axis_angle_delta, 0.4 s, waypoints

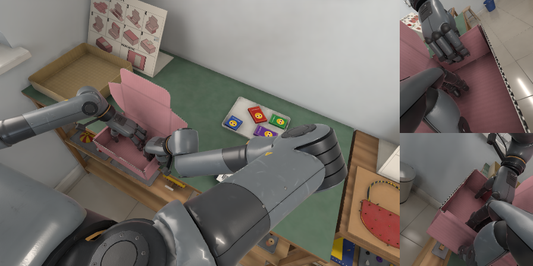R 417 -20 41, 0 1 -100, 15 99 1, 10, tips 16 35 121, 25 61 123, 6 62 123, -14 64 120. L 451 123 18, 1 -1 -100, -16 99 -2, 84, tips 17 5 123, 28 -96 125, 6 -95 124, -17 -97 121. Base. Camera 90 -268 773, 56 18 -81, 39 -92 7

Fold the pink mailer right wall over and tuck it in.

right position: 0.0 -0.1 -0.4; rotation: -0.65 0.76 0.01 0.3; gripper: 0.0; thumb: 0.5 2.7 -1.2; index: -0.1 -1.6 -0.6; middle: 0.0 -1.0 -0.3; ring: 0.0 -0.4 0.0
left position: -0.1 0.2 -1.0; rotation: 0.23 0.97 -0.02 0.7; gripper: 8.2; thumb: 0.0 -0.2 0.0; index: 0.0 0.1 0.0; middle: 0.0 -0.1 0.1; ring: 0.0 0.0 0.0
